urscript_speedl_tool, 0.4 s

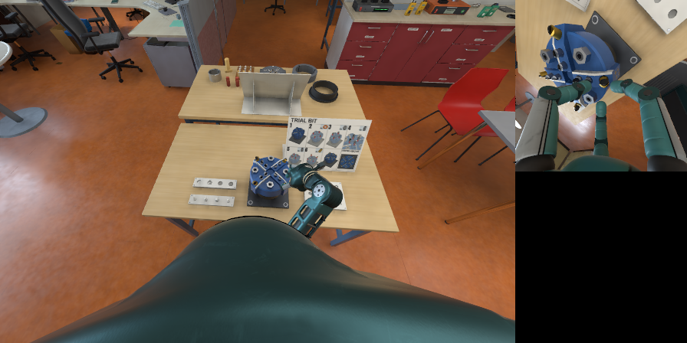R 131 635 341, -27 91 32, 5 34 -94, 34, tips 0 -26 152, 22 13 153, -22 13 152. Camera 867, 0 85 53, 100 0 0

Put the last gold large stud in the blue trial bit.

speedl(in_tool([-0.042, -0.065, -0.067, -0.24, 0.35, -0.48]), a=5)
rq_move(104)
set_thumb([0.000, -0.055, 0.000])
set_index([0.049, 0.027, 0.000])
set_middle([-0.049, 0.028, 0.000])
